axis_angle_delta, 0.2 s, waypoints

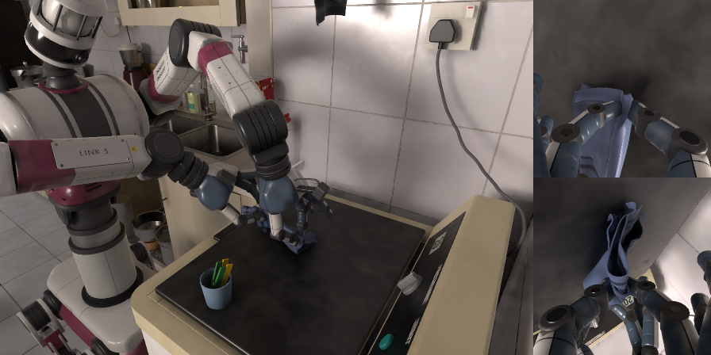R 612 104 80, 50 58 -64, -30 81 51, 0, tips 0 -12 146, 23 77 145, 0 6 148, -23 78 145. L 703 100 59, 18 20 -96, -4 -98 -21, 0, tips 0 11 144, 23 -80 144, 0 -5 146, -23 -78 145. Camera 988 -352 459, -55 70 -46, 80 60 -3

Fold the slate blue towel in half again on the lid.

right position: 0.0 -1.5 -1.3; rotation: -0.75 0.39 -0.54 3.7; gripper: 0.0; thumb: 0.0 1.9 -0.9; index: 0.0 0.0 0.0; middle: 0.0 -2.7 -1.6; ring: 0.0 0.0 0.0
left position: 0.1 -1.5 -0.8; rotation: 0.16 0.99 -0.01 0.5; thumb: 0.0 -3.2 -1.9; index: 0.0 0.0 0.0; middle: 0.0 4.3 -3.6; ring: 0.0 0.0 0.0
